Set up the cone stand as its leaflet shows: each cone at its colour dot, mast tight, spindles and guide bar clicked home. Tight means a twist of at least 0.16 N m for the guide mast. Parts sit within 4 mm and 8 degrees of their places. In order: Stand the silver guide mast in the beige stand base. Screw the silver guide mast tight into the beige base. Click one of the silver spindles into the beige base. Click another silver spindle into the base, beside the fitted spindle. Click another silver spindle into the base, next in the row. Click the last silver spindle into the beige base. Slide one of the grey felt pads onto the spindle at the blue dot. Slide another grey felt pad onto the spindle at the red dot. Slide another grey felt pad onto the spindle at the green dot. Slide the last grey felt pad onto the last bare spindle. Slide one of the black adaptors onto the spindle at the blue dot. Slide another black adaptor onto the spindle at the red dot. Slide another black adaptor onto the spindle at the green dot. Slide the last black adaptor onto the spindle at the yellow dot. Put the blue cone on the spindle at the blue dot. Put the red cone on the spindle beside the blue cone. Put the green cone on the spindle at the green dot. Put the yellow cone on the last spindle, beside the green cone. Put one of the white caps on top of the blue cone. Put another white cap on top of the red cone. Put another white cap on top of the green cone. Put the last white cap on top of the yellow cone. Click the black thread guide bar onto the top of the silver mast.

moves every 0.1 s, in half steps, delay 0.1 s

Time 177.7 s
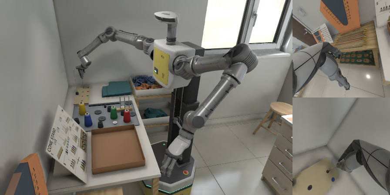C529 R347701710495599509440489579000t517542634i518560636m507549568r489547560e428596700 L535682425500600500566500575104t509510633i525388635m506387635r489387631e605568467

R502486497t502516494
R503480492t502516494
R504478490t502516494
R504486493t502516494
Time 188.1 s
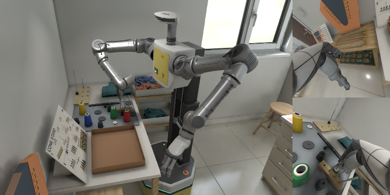C529 R450702614495600507446491584000t517541635i518559636m507547575r489543566e414606628 L535682425500600500566500575104t509510633i525388635m506387635r489387631e605568468

R501456503t501512496m500500497r500501497
R496448507
R483450515t501512496m500500497r500501498
R455470538
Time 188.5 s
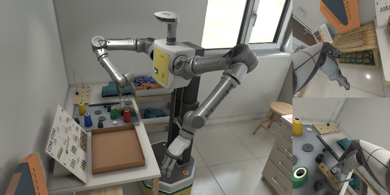C529 R450694614495600507446492584000t517542635i517560636m507547571r489544562e414600631 L535682425500600500566500575104t509510633i525388635m506387635r489387631e605568468

R429492557t501512496m500501498r500501499
R417500566t501512496e502456598
R413498568t501512496m500501498r500502499
R414498566t501512496m500501499
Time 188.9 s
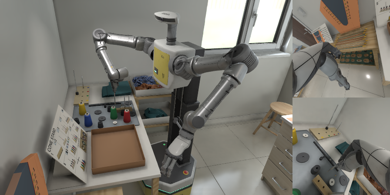C529 R436691625496600507446492584000t517542635i517560636m507548569r489545561e414590650 L535682425500600500566500575104t509510633i525388635m506387635r489387631e605568468

R415498565t501512496
R415498565t501512496
R414498566t501512496
R414500569t501511496
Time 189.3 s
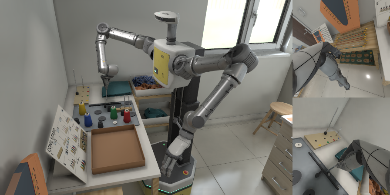C529 R417691639496600507446492584000t517542635i517560636m507549568r489547560e418583671 L535682425500600500566500575104t509510633i525388635m506387635r489387631e605568467

R413500568t501511496
R414498566t501512496e523490547
R414498566t501512496e521504549
R414498566t501512496e520516550
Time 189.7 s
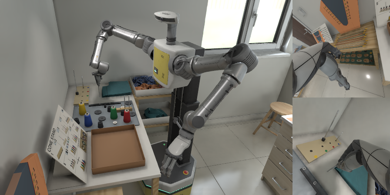C529 R397691653496600507446492584000t517541635i518559636m507549568r489547560e424580685 L535682425500600500566500575104t509510633i525388635m506387635r489387631e605568467

R414500566t501512496
R414500566t501512496
R414498566t501512496
R413498564t501512496
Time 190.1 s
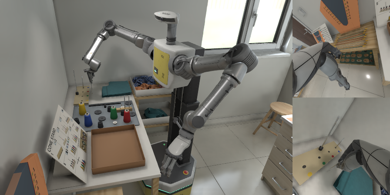C529 R378691668496600507446492584000t517541635i518559636m507549568r489547560e428583694 L535682425500600500566500575104t509510633i525388635m506387635r489387631e605568467

R415498565t501512496
R419500562t501512496
R426500555t501512496
R448510538t501512496
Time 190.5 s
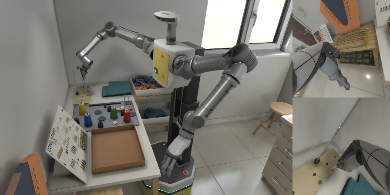C529 R359691682497600507446492584000t517541635i518559636m507549568r489547560e428586696 L535682425500600500566500575104t509510633i525388635m506387635r489387631e605568467

R472520523t501512496
R488514509t501512496
Rt501512496
Rt501512496
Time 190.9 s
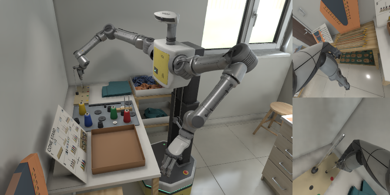C529 R351694688496600507446492584000t517541635i518559636m507549568r489547560e426590695 L534682425500600500566500575104t509510633i525388635m506387635r489387631e605568467

R503498499t501512496
Rt501512496
Rt501512496
Rt501512496
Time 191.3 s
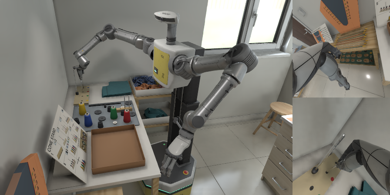C529 R351694687495600507446492584000t517541635i518559636m507549568r489547560e426590695 L535682425500600500566500575104t509510633i525388635m506387635r489387631e605568467

R503498499t500512496
Rt500512496
Rt500512496
Rt500512496
Rt500512496
Rr499499500
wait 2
Rr500499500
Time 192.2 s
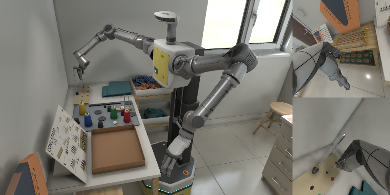C529 R351694687495600507446492584000t517541635i518559636m507549568r489545560e426590695 L535682425500600500566500575104t509510633i525388635m506387635r489387631e605568467

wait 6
R503506507
R504514512
R504518509
R504518505
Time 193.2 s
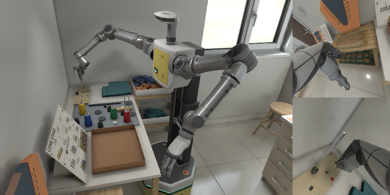C529 R352696688495600507446492584000t517541635i518559636m507549568r489545560e426591695 L535682425500600500566500575104t509510633i525388635m506387635r489387631e605568467

R502514501
R502510501
R502504501
hold
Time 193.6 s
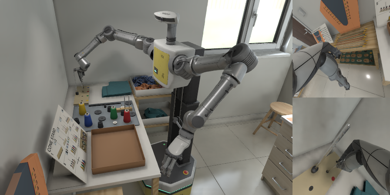C529 R352699689495600507446492584000t517541635i518559636m507549568r489545560e425593694 L534682425500600500566500575104t509510633i525388635m506387635r489387631e605568467

hold
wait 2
R502504501
R502510501e493506489
R502510501e491504485
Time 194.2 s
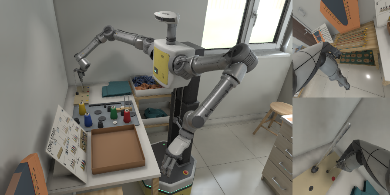C529 R352700689495600507446492584000t517541635i518559636m507549568r489545560e425593694 L535682425500600500566500575104t509510633i525388635m506387635r489387631e605568467

R502508501e495506492
hold
R503504502
hold
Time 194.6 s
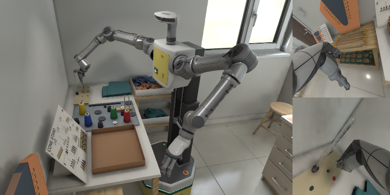C529 R352702689495600507446491584000t517542635i518559636m507549568r489545560e424594693 L535682425500600500566500575104t509510633i525388635m506387635r489387631e605568467

hold
Rt502509497i502491497r500499501
R502502501t501503499i501497499r500499500
R502500501t500499500i500501500r500501500
R503494502r500501499
R503472502t500499500
R506446501t500499500i500500499
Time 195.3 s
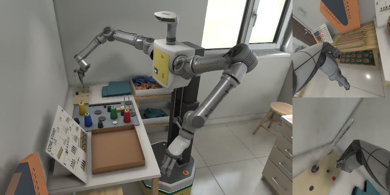C529 R352701689495600507446491584000t517540635i518562637m507549568r489545560e425594693 L534682425500600500566500575104t509510633i525388635m506387635r489387631e605568467

R526436495500502500500t499497500i499502499
R555444487500504500500t499494500i499506499m500499503r500499503
R576466477t499491500i499509500m500499504r500499506
R588488465500504500500i499508500m500499508r501497507
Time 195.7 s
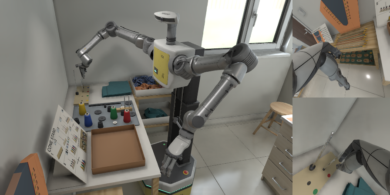C529 R360689687495600507447491585004t516536635i517565635m507548569r489545562e430585699 L535682425500600500566500575104t509510633i525388635m506387635r489387631e605568468

R588498453i499504500m500499504r501499506
R584500444499504497500r500500505e496486488
R585500440499506497500m500500502r500501504
R583498439
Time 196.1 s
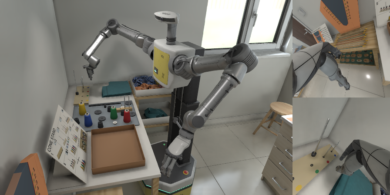C529 R378688676494600507450491586012t515531635i516571635m507547574r489543569e432581701 L535682425500600500566500575104t509510633i525388635m506387635r489387631e605568467

R583498439501504498500
R584498441501506498500m500500502
R585500440m500500502
R585500440499504497500m500500502e472502450
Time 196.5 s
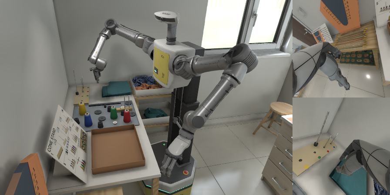C529 R397687663494600508453491588012t515531635i516571635m507547577r489544571e429580696 L535682425500600500566500575104t509510633i525388635m506387635r489387631e604568467

R583498439499504497500m500500502
R583498439499504497500m500500502
R585500440501504498500
R584500441501504498500
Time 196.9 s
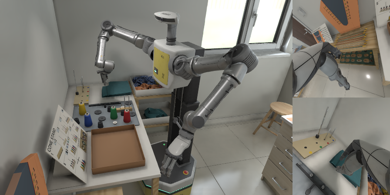C529 R415687649495600508455491589012t515530635i516571635m507547579r489544571e423581685 L535682425500600500566500575104t509510633i525388635m506387635r489387631e605568468

R584500441499506497500
R585500440
R585500440499504497500e473530403
R585500440498504499500e478532395
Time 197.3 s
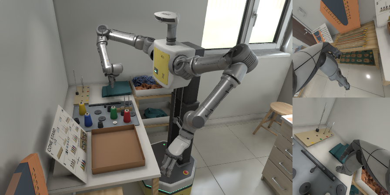C529 R430686637495600508457491590012t515530635i516571635m507547580r489544571e416587668 L535682425500600500566500575104t509510633i525388635m506387635r489387631e605568468

R584500441498504499500e487538393
R584500441499504497500e494542393
R579500445499504497500e501542397
R568504451499504497500e506520400
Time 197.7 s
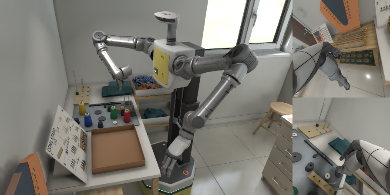C529 R451686622495600508460491591012t515530635i516571635m507547580r489544571e413595645 L535682425500600500566500575104t509510633i525388635m506387635r489387631e605568468

R548516469e511506418
R527524484e508510449
R512518496
hold
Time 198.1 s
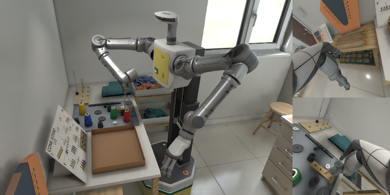C529 R459689615496600508461491592012t515530635i516571635m507547580r489544571e415598627 L535682424500600500566500575104t509510633i525388635m506387635r489387631e605568467

hold
hold
hold
hold
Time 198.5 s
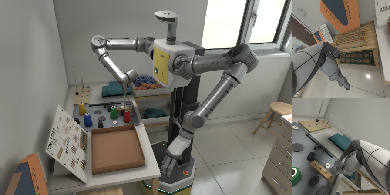C529 R459690616497600508461491592012t515530635i516571635m507547580r489544571e415599627 L535682425500600500566500575104t509510633i525388635m506387635r489387631e605568467

hold
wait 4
R500500504
hold
hold
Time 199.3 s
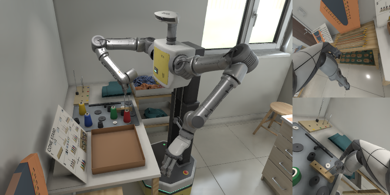C529 R459690616497600508461491592012t515530635i516571635m507547580r489544571e415599627 L535682425500600500566500575104t509510633i525388635m506387635r489387631e604568467

hold
R502526504
R501552506
R500556504
R501544503
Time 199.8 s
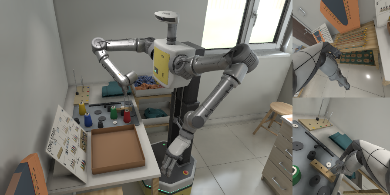C529 R459696616497600508462491592012t515530635i516571635m507547580r489544571e415604626 L535682425500600500566500575104t509510633i525388635m506387635r489387631e604568467

R502524504
hold
R501500503
hold
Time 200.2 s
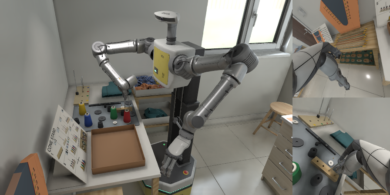C529 R459702616497600508461491592012t515530635i516571635m507547580r489544571e415609625 L535682425500600500566500575104t509510633i525388635m506387635r489387631e604568467

Rt500503500i500498500
Rt501506500i501495500
Ri501495500
Rt501506500i501495500
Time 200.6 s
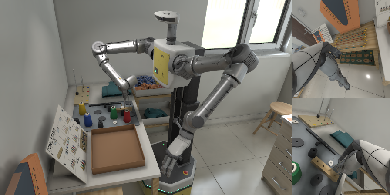C529 R459702616497600508461491592009t516533635i516569636m507547580r489544571e415609625 L535682425500600500566500575104t509510633i525388635m506387635r489387631e604568467

Rt501505500i500495500
Rt501505500i500495500
Rt501505500i500495500
Rt501505500i501494500
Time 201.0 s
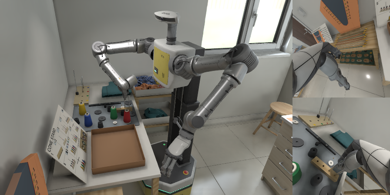C529 R459702616497600508461491592000t517540635i517562636m507547580r489544571e415609625 L535682425500600500566500575104t509510633i525388635m506387635r489387631e604568467

Rt500501499i500498499
Rt500505498i501494498m500500499r500500499
Rt501510496i502490496m500500496r500500497
Rt501511496
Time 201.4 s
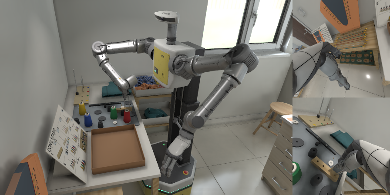C529 R459702616497600508461492592000t517541634i517561636m507547579r489544571e415609625 L535682425500600500566500575104t509510633i525388635m506387635r489387631e604568467

Rt501511497m500500496r500500497
R502494501t501510497m500500497r500500497
R502476501t501510497m500500497r500500497
R501458503t501510497m500500497r500500497
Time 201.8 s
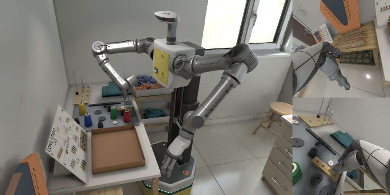C529 R459701616497600508461491592000t517542634i518560636m507547574r489544567e415609625 L535682425500600500566500575104t509510633i525388635m506387635r489387631e604568467

R499450506
R489450510t501510497m500500497r500501497
R457468523
R426490539502502501500t501510497m500500497r500501497
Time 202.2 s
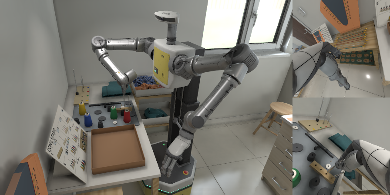C529 R457691617497600507461492592000t517542634i518560636m507547571r489544563e414600629 L535682425500600500566500575104t509510633i525388635m506387635r489387631e604568467

R412500547
R408500549t501510497m500501498r500501498
R409498547
R410498545e511462577
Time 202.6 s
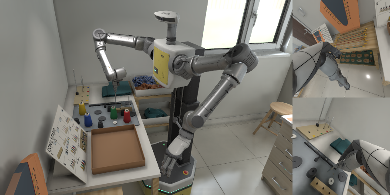C529 R437691627497600508462491592000t517542634i518560636m507548568r489545561e413591649 L534682425500600500566500575104t509510633i525388635m506387635r489387631e604568467

R409498547
R409498547
R407498548
R407498548
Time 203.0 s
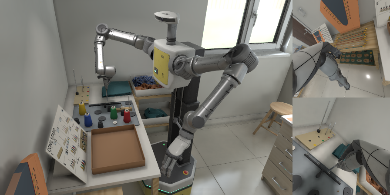C529 R417690637497600508462491592000t517542634i518560636m507548568r489546560e416585666 L535682425500600500566500575104t509510633i525388635m506387635r489387631e605568467

R408498546
R408500546
R409500547
R408498549e508498521
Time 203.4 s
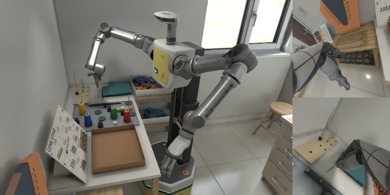C529 R397691647497600508462491592000t517542634i518560636m507548568r489546560e420583677 L535682425500600500566500575104t509510633i525388635m506387635r489387631e605568467

R407498548
R408498546
R409500547
R410500545
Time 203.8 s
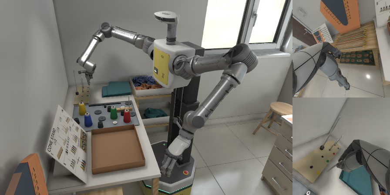C529 R376690657497600508462491592000t517542634i518560636m507548568r489546560e421583681 L535682425500600500566500575104t509510633i525388635m506387635r489387631e605568467

R414498543
R425500538
R448510527
R469518516
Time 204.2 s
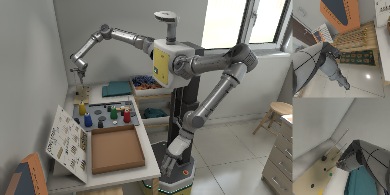C529 R359691666497600508463491592000t517542634i518560636m507548568r489546560e421587682 L534682425500600500566500575104t509510633i525388635m506387635r489387631e605568467

R487516506
hold
hold
hold
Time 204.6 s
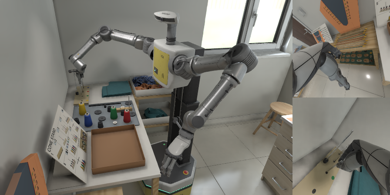C529 R356694667497600508462491592000t517542634i518560636m507548568r489546560e420590681 L534682425500600500566500575104t509510633i525388635m506387635r489387631e605568467

hold
hold
Rr499499501
hold
hold
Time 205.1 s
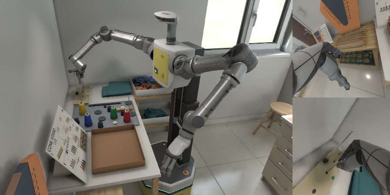C529 R356694667496600508462491592000t517542634i518560636m507548568r489546560e420590681 L535682425500600500566500575104t509510633i525388635m506387635r489387631e605568467

Rr500499501
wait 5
R503506507
R506516509
R506520509
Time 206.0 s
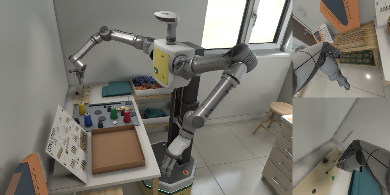C529 R356694667496600508462491592000t517542634i518560636m507548568r489544562e419591681 L535682425500600500566500575104t509510633i525388635m506387635r489387631e605568467

R504518505
R502514501
R502510501
R502506501
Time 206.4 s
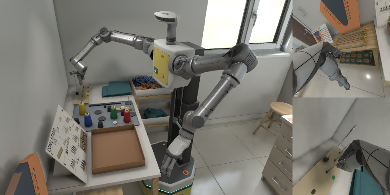C529 R356698668496600508462491592000t517542634i518560636m507548568r489544562e419593681 L535682425500600500566500575104t509510633i525388635m506387635r489387631e605568467

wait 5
R502498501
hold
hold
R502502501
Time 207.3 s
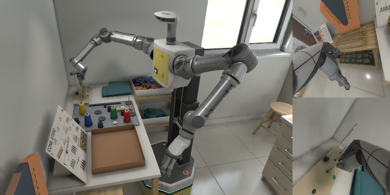C529 R356699668496600508462491592000t517542634i518560636m507548568r489544562e419594680 L535682425500600500566500575104t509510633i525388635m506387635r489387631e605568467

R502508501
R502512501
R502510501
hold
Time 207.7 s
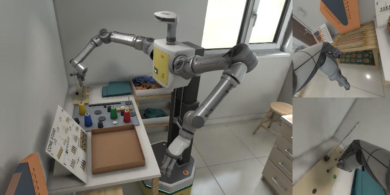C529 R356701668496600508462491592000t517542634i518560636m507548568r489544562e418595680 L535682425500600500566500575104t509510633i525388635m506387635r489387631e605568467

hold
Rt501507498i501493498r500499500
Rt500502499i500497499
R502498504t500499500i500501500r500501500
R502492501r500501500
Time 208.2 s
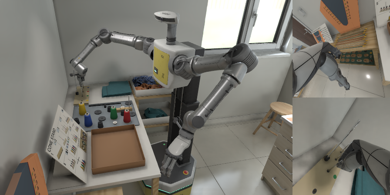C529 R356702668496600508462491592000t517543634i518561636m507548568r489543562e418595680 L535682425500600500566500575104t509510633i525388635m506387635r489387631e604568467

R502470501t500499500
R507446500t500499500i500500499e507464507
R531442489500502500500t500497500i500502500
R558452475500504500500t499493500i499506499m500500502r500499503
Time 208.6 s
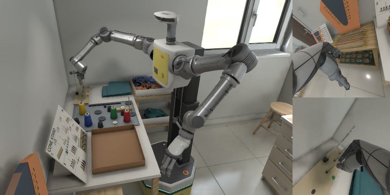C529 R356697668496600508462491592000t517541634i518563636m507548568r489544562e420591681 L534682425500600500566500575104t509510633i525388635m506387635r489387631e605568467

R578472466501504498500t499490500i499509500m500497505r500499506
R590488462501506498500i499506500m500499508r501499506
R594496459501508498500m500500504r501500506
R596498459499508497500m500500503
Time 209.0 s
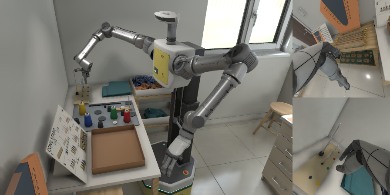C529 R370689662496600508464491593009t516533634i517570635m507546571r489543566e422583683 L535682425500600500566500575104t509510633i525388635m506387635r489387631e605568467

R596498459499506497500m499500502
R596498459499506497500r500500501e493494474
R596498459499506497500m500500502
R595498460501508498500m500500502
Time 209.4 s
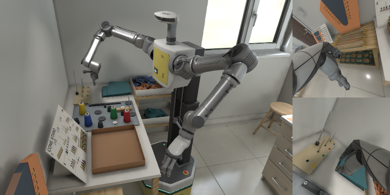C529 R393688651496600508470491595012t515530634i517571636m507546576r490543571e422581681 L535682425500600500566500575104t509510633i525388635m506387635r489387631e605568467

R595498460501508498500m500500502
R596498459499506497500m500500502
R596498459499506497500m500501502
R595498460499508497500m500501502
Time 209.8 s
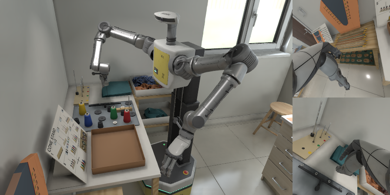C529 R414687642497600508474491596012t515530634i517571636m507546578r490543571e419582673 L535682425500600500566500575104t509510633i525388635m506387635r489387631e605568468

R595498460499508497500e483516437
R596498459501506498500e482520423
R596498459500506500500e484526419
R596498459498508499500e489532420
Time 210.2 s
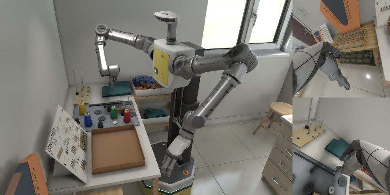C529 R435687633497600509479491597013t515530634i517571636m507547580r490543571e415586659 L535682425500600500566500575104t509510633i525388635m506387635r489387631e605568467

R595498460499508497500e493532413
R595498460499506497500e496540412
R590500462499506497500e501538411
R579502467499506497500
